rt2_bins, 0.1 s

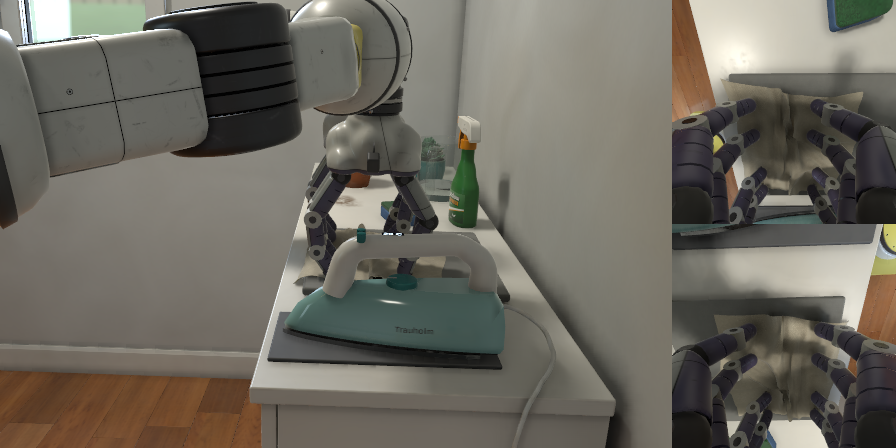R 881 -2 838, 0 0 -100, -85 52 0, 94, tips 29 -57 234, 29 63 234, -29 63 234, -29 -62 234. L 953 143 839, 0 -1 -100, 85 -53 0, 89, tips 30 56 235, 29 -59 234, -29 -56 235, -29 55 235. Camera 331 -857 1201, 47 83 -29, 87 -49 2

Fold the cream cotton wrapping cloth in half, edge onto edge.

0 127 129 128 128 128 128 114 128 126 128 128 130 128 128 130 128 128 126 128 127 129 128 128 128 128 122 128 130 128 128 127 128 128 127 128 128 128 128
